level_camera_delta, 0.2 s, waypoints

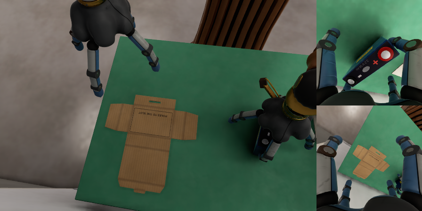R -126 444 325, 0 100 0, 95 0 -32, 195, tips 0 -110 179, 109 0 179, 0 109 179, -109 0 179. L 330 650 169, 10 99 -5, 40 0 92, 142, tips 0 84 179, 115 0 177, -1 -78 179, -116 0 177. Base. Camera 708, -3 93 38, 100 3 0

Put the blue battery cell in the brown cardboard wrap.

R500500500500500500500 L492499503495500488485t500486500m502521499r500500500 B500500500
